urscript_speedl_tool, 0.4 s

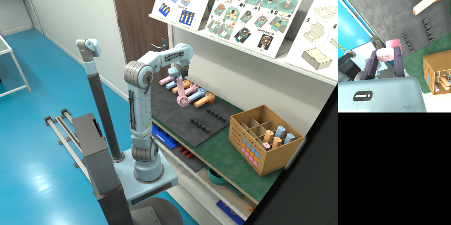R 18 765 1245, -5 96 28, 96 -3 29, 35. Base. Camera 1085, -4 63 78, 100 7 0

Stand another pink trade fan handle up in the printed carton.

speedl(in_tool([-0.204, 0.177, -0.105, -0.35, 0.24, 0.94]), a=5)
rq_move(255)
set_base([0.000, 0.000, 0.000])
